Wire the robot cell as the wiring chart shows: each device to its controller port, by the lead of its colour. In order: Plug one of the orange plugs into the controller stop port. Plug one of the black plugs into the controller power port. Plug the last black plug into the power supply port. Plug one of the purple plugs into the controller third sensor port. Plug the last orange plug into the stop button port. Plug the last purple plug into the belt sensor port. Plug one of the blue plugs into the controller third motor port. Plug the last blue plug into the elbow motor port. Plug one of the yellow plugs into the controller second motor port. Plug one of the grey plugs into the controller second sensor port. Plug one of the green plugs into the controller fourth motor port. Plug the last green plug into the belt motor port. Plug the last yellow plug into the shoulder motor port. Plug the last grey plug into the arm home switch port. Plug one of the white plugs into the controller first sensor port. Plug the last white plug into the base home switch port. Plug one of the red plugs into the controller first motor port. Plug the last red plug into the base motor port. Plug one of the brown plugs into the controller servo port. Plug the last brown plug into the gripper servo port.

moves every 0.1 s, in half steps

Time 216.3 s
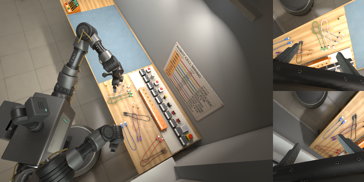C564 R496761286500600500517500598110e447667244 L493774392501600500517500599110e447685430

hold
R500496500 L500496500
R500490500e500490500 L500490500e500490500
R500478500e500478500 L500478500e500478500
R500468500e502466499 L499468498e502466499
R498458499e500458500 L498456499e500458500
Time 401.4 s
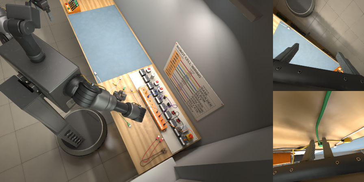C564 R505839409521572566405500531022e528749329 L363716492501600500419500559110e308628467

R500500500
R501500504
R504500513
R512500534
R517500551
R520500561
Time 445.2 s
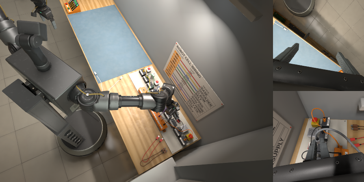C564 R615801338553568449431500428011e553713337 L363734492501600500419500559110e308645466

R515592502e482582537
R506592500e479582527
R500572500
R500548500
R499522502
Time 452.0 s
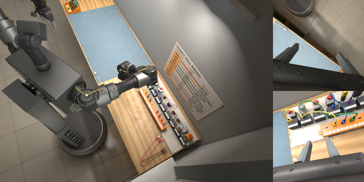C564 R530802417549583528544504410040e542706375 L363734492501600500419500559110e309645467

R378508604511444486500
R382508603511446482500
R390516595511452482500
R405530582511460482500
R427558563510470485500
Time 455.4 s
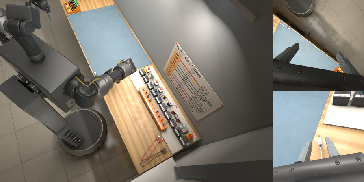C564 R499828444543569558580500441040e510724398 L363716492501600500419500559110e308628467

hold
hold
R504506505500502500483
R507514508e500514492
R510526512500504500500e499526484
R510532512500506500500e498534478
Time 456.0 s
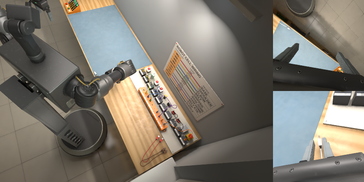C564 R499830445543569558580500440023e510726397 L363716492501600500419500559110e308628467

R510536512e494538479
R507536508500504500500e494538479
R504530505e495530483
R501522502e496522487
R500512500
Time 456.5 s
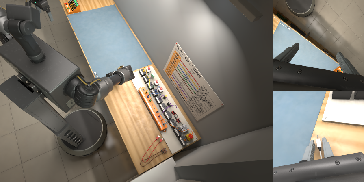C564 R501838448546569556578500437023e508734393 L363716492501600500419500559110e308628467

hold
R500500500
R500500500501500502477
hold
R500500500500500500500
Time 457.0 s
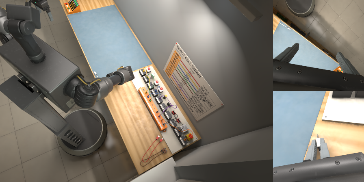C564 R501839448545569556578501437011e508735392 L363716492501600500419500559110e308628467

hold
hold
hold
R500486500e514494492
R501468498e530490483
R506446492503506503500e554484465
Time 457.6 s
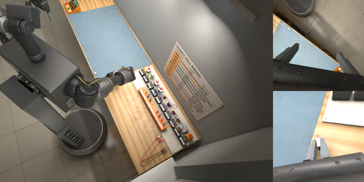C564 R501835447545569556578500437011e510734391 L363716492501600500419500559110e308628467

R510434483507512508500e564482456
R519442465513524517500
R529460450520536525500 L501498498
R539478428529554535500
R546484414536566544500
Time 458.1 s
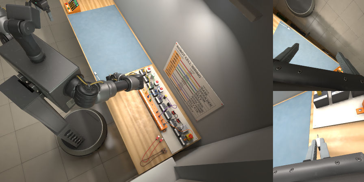C564 R507825436547570553554524419011e525732377 L363716492501600500419500559110e308628467

R551484398541574548500
R556482392545576547500
R559484387545578547500
R559484389547578547500
R559484387546578545500e537484412
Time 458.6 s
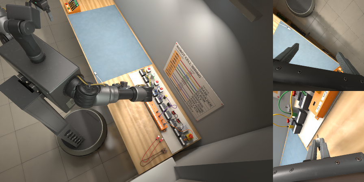C564 R521821411551572548483563424011e538729355 L363716491501600500419500559110e308628467

R557484390546578543500e524502391
R557484388548580542500e510522357
R559482387552580541500e497528334
R561482386553580539500e493512340
R563482388552580537500
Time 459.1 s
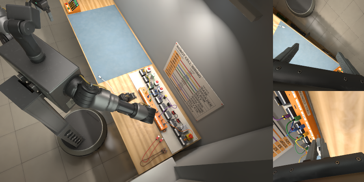C564 R534816384555572541427566482011e541732322 L363716491501600500419500559110e308628467

R562482390552580535500
R560482393552578535500
R562484405554578534500
R567486422554578534500e505442432
R584490451553576532500e510440455
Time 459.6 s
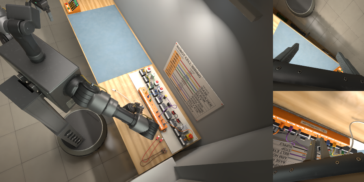C564 R547813364559572536423538550011e541722298 L363716491501600500419500559110e308628467

R599490482550572529500
R610494512543562525500
R606496529535548519500
R587502535523532514500
R562510528513520509500
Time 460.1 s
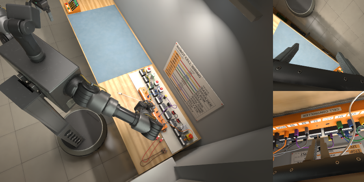C564 R571812365562572532451503587011e543714297 L363716492501600500419500559110e308628467

R532526516
R514538506
R502538501
R501528502
R498516501
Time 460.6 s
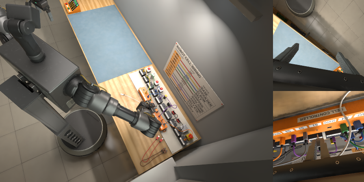C564 R576819368562572531455501589011e543719301 L363716491501600500419500559110e308628467

hold
hold
hold
hold
R500504500502500499500
R500510500e502504508
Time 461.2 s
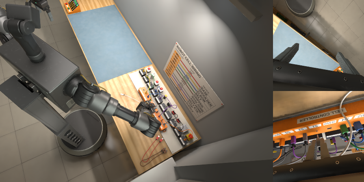C564 R576820368562572531455500589011e543720302 L363716491501600500419500559110e308628467

R499516498
R500516500
R499516498
R498514501
hold
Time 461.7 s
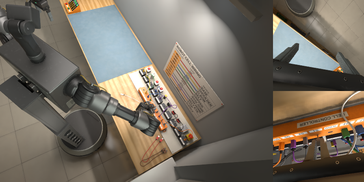C564 R576823367562572532455500589011e542722303 L363716491501600500419500559110e308628467

R500506500
R502502499501500502500
hold
hold
R500502500 L500500500
R500508500
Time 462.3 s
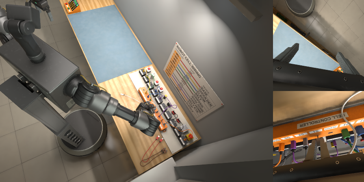C564 R576824367562572532455499589011e542722304 L363716491501600500419500559110e308628467

R502518499
R502526499
R502528499
R502528499
hold
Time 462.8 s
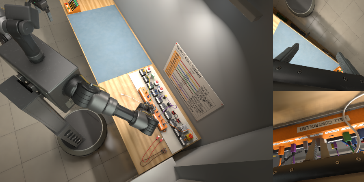C564 R576826367563571532455499589011e541725305 L362716491501600500419501559110e308628467

R502514499
R502504499
R502498499
R502496499499500502500
hold
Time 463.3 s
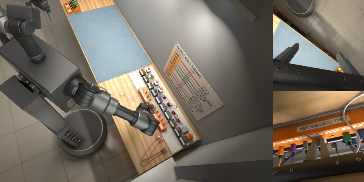C564 R576826368561572532455499589011e542724304 L363716492500600500419500559110e308628467

hold
R502496499499502498513
hold
hold
hold
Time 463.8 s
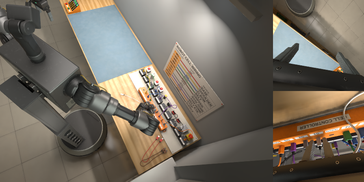C564 R576826367562572531456500590024e542724304 L363716492501600500419500559110e308628467

R496498499
R491488498
R483474492
R461450480
R440430467501500502516
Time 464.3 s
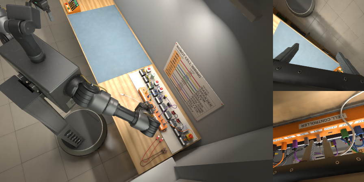C564 R574823367562572531455500590024e542721301 L363716492501600500419500559110e308628467

R425432464501500510500e504442449
R424446468502502520500
R433474491504506534500
R443498512503510547500
R440516538500514565500e521478536
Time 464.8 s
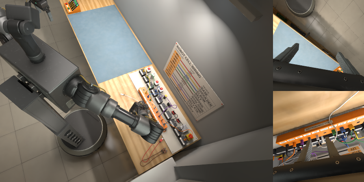C564 R556811361548582531459489591040e543710293 L363716491501600500419500559110e308628467

R428524554498518578500
R412528576493522590500
R393530592488524595500
R383528605482524595500e513548636
R374528612478524596500e499562652
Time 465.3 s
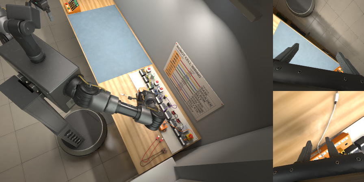C564 R535818379489597523488475596040e548714313 L363716491501600500419500559110e308628467

R381524608474524591500e482572653
R396522595474520583500e463580644
R416526577477516569500e448582636
R433532557481512556500e438574629
R456532536487508535500
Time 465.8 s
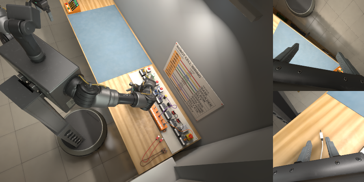C564 R512824400435575512514496599040e539732347 L363716492501600500419500559110e308628467

R475528520493504519500
R492518509
R499508502501500502500
R502502499500500500500
hold
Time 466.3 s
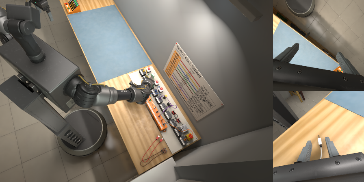C564 R509828403429569511516500599040e534736356 L363716491501600500419500559110e308628467

hold
R494506500500500500483
R490516501
R484528503e476522517
R484534503e468526526
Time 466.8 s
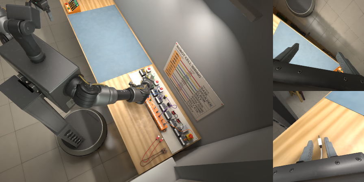C564 R507830403429569511516500599026e532738358 L363716491501600500419500559110e308628467

R484538503500498500500e463524532
R488538501
R492532502
R496524501
R498514501
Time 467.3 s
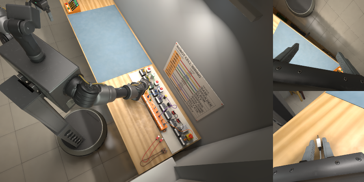C564 R504838404429569510515500599023e524742365 L363716492501600500419500559110e308628467

hold
hold
R501500498500500500477
hold
hold
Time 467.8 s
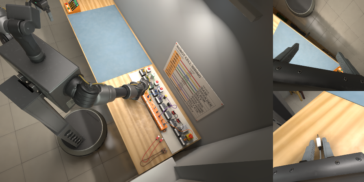C564 R505839403429569511515500599016e523743366 L363716492501600500419500559110e308628467

hold
hold
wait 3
R498486501
R498466501
R502434499
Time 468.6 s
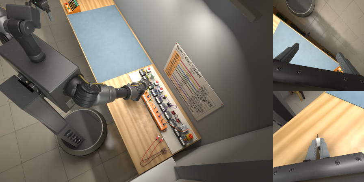C564 R504837404429570510515500599011e526742363 L363716492501600500419500559110e308628467

R507410494499500498500
R518402482502498487500
R530412468503498476500
R548438451505494461500e540470386
R565462437508492450500e521486388
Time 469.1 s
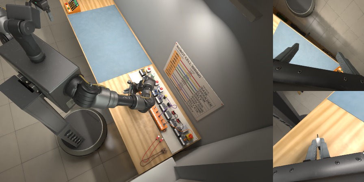C564 R510817398440579511513496599011e540733339 L363716491501600500419500559110e308628467

R587476418507486440500e516480385
R602478406509484437500
R611474395506482442500
R611472388506480450500
R611470388504480457500
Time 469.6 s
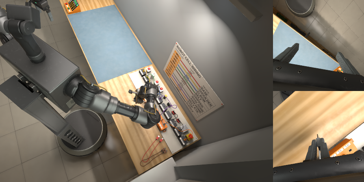C564 R533811376481598512496487599011e544723311 L363716491501600500419500559110e308628467

R609470389505480461500
R608470391506480465500
R608470393506478465500
R617470408508478462500
R621472429509480458500
